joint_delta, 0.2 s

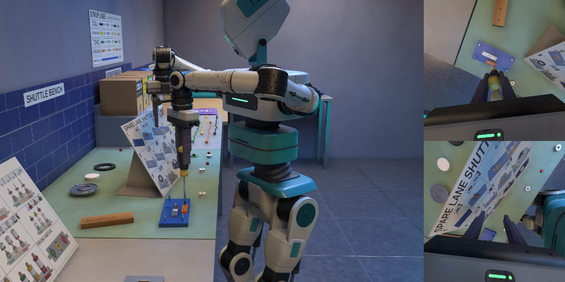R joints 124 44 -101 113 -63 92 -7, 380 -170 249, 0 1 -100, -97 26 0, 54. L joints 109 30 -98 99 -74 88 -110, 446 106 186, 0 0 -100, 3 -100 0, 29. Torso joints 386. Base. Camera 1031 1238 565, -51 -83 -24, -85 52 -1

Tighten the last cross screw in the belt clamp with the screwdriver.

L484501519498490514282471 B500500500
